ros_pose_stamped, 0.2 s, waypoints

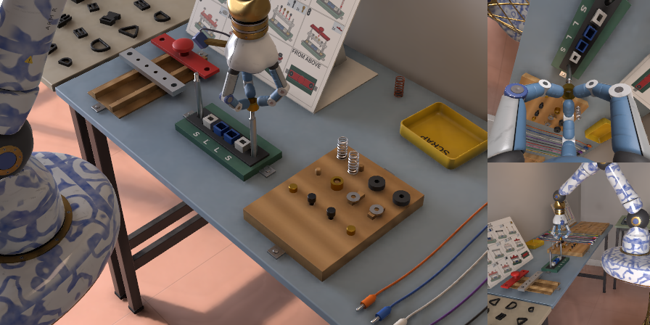R 501 -50 144, -1 0 -100, 100 -1 -1, 17, tips 0 -17 132, 14 8 132, -14 8 132. Base. Camera -204 -871 988, 47 57 -67, 74 -67 -5
pose: {position: {x: 0.5007, y: -0.0501, z: 0.1438}, orientation: {x: -0.712, y: -0.702, z: 0.003, w: 0.004}}
gripper: {position: 0.0169}
thumb: {thumb_x: 0.0000, thumb_y: -0.0173, thumb_z: 0.1317}
index: {index_x: 0.0142, index_y: 0.0079, index_z: 0.1317}
middle: {middle_x: -0.0138, middle_y: 0.0078, middle_z: 0.1316}
base: {forward: 0.0000, left: 0.0000, turn_left: 0.000}

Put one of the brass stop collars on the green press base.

pose: {position: {x: 0.5012, y: -0.0497, z: 0.1342}, orientation: {x: -0.709, y: -0.705, z: 0.010, w: 0.009}}
gripper: {position: 0.0020}
thumb: {thumb_x: 0.0000, thumb_y: -0.0134, thumb_z: 0.1296}
index: {index_x: 0.0093, index_y: 0.0058, index_z: 0.1286}
middle: {middle_x: -0.0092, middle_y: 0.0058, middle_z: 0.1287}
base: {forward: 0.0004, left: 0.0003, turn_left: 0.000}
